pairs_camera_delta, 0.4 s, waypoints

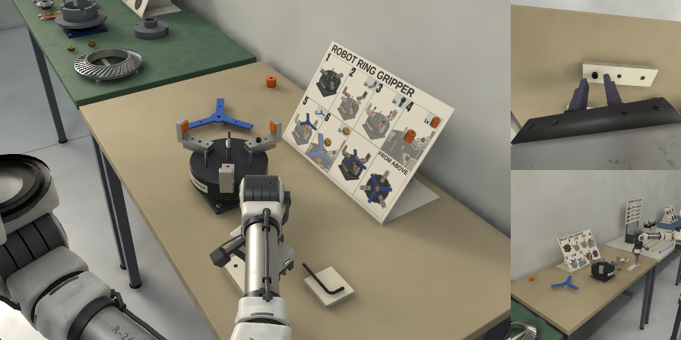R 10 219 932, 0 79 61, -75 -40 53, 28. Base. Camera 796, 1 -80 -61

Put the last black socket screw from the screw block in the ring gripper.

position x=+0 y=+4 z=-1 rotation rx=-0.2 ry=-0.3 rz=-0.3 | base forward=+0 left=+0 turn_left=+0.0
